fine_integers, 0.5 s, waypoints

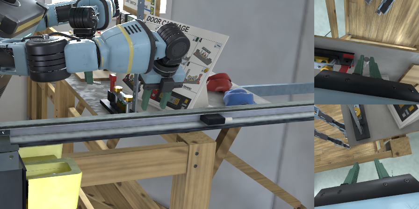R 594 -197 108, -18 33 -93, 88 48 0, 45. L 352 118 71, 13 7 -99, -42 91 1, 17. Base. Camera 674 -1553 555, -5 95 -31, 99 8 8
59448,-19749,10823,-14249,-24073,-2795,4509,35233,11769,7053,-6376,29313,575,1652,0,0,0

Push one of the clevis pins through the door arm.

59441,-19766,10811,-14249,-24073,-2806,4509,42533,-5693,5415,-6745,26962,1306,0,4,-9,-2
